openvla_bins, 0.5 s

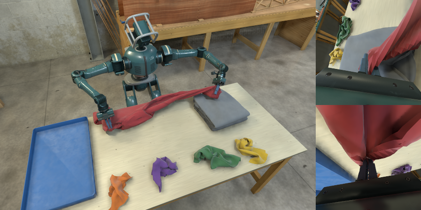R -334 153 1333, 24 92 32, 93 -31 19, 4. L 451 -96 1500, -33 94 -4, -27 -6 96, 5. Base. Camera 1938, 0 -71 -70

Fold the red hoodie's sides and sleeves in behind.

145 187 117 140 123 133 0 133 166 102 113 158 115 0 128 128 128
